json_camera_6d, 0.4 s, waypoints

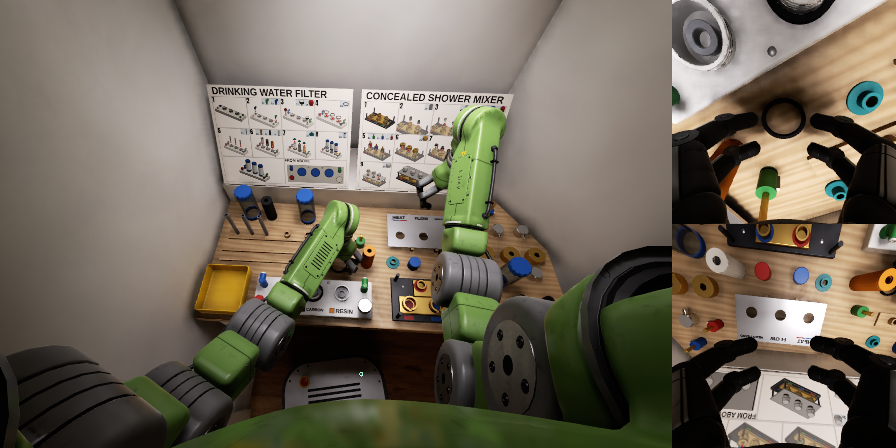R 284 -63 769, 0 51 86, -100 6 -4, 53, tips 19 -34 134, 18 34 133, -18 34 133, -18 -35 134. L 10 116 883, 0 51 86, -84 -47 28, 52, tips 19 34 133, 18 -34 133, -18 -34 134, -18 35 134. Base. Camera 845, 0 -51 -86
{"right": {"position": [0.284, -0.063, 0.769], "rotation": [0.074, 0.857, -0.510, -0.997, 0.065, -0.037], "gripper": 0.053, "thumb": [0.019, -0.034, 0.134], "index": [0.018, 0.034, 0.133], "middle": [-0.018, 0.034, 0.133], "ring": [-0.018, -0.035, 0.134]}, "left": {"position": [0.010, 0.116, 0.883], "rotation": [-0.543, 0.721, -0.431, -0.840, -0.468, 0.275], "gripper": 0.052, "thumb": [0.019, 0.034, 0.133], "index": [0.018, -0.034, 0.133], "middle": [-0.018, -0.034, 0.134], "ring": [-0.018, 0.035, 0.134]}, "base": [0.000, 0.000, 0.000]}

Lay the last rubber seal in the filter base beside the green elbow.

{"right": {"position": [0.282, -0.063, 0.768], "rotation": [0.074, 0.857, -0.510, -0.997, 0.065, -0.037], "gripper": 0.053, "thumb": [0.019, -0.034, 0.134], "index": [0.018, 0.034, 0.133], "middle": [-0.018, 0.034, 0.133], "ring": [-0.018, -0.034, 0.134]}, "left": {"position": [0.010, 0.133, 0.904], "rotation": [-0.544, 0.723, -0.426, -0.839, -0.465, 0.282], "gripper": 0.052, "thumb": [0.019, 0.034, 0.133], "index": [0.018, -0.034, 0.133], "middle": [-0.018, -0.034, 0.134], "ring": [-0.018, 0.035, 0.134]}, "base": [0.000, 0.000, 0.000]}
